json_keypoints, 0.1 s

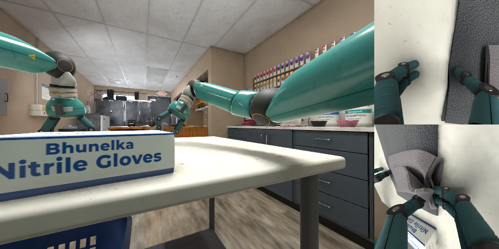R 658 -106 891, -1 56 -83, -1 -83 -56, 5, tips 0 -22 145, 12 0 146, -12 0 145. L 688 189 871, 30 0 -96, 1 -100 0, 70, tips 0 44 145, 12 -42 147, -12 -43 146. Head -20 0. Camera 173 -30 928, 94 -33 0, -33 -94 0
{"right": {"points": [659.5, -173.5, 989.9, 658.0, -95.6, 897.8, 657.8, -116.2, 883.8], "thumb": [0.0, -22.1, 145.1], "index": [11.5, -0.1, 146.2], "middle": [-11.5, 0.0, 145.0]}, "left": {"points": [652.6, 189.2, 985.3, 688.4, 144.2, 870.8, 687.7, 233.8, 870.5], "thumb": [0.0, 44.2, 144.7], "index": [11.5, -42.5, 146.9], "middle": [-11.5, -42.6, 146.4]}, "head": [-0.341, -0.004]}

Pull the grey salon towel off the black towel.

{"right": {"points": [660.0, -182.8, 989.9, 658.4, -106.8, 896.5, 658.3, -123.4, 885.2], "thumb": [0.0, -12.5, 142.0], "index": [11.5, -7.5, 142.6], "middle": [-11.5, -5.4, 142.4]}, "left": {"points": [653.4, 189.9, 981.4, 689.0, 145.5, 866.6, 688.2, 235.2, 866.7], "thumb": [0.0, 42.8, 144.7], "index": [11.5, -42.8, 146.9], "middle": [-11.5, -44.1, 146.6]}}
